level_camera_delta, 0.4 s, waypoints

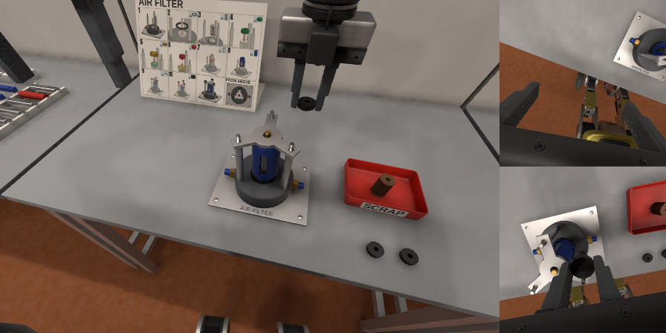R 96 200 311, 0 100 -1, 97 0 -23, 29. L -203 113 233, 0 100 0, 100 0 -9, 110. Base. Head 5 50. Camera 427, 0 77 64, 100 0 0

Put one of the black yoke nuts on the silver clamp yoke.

R459503529501500500486 L500500500500500500500 B500500500 E500499
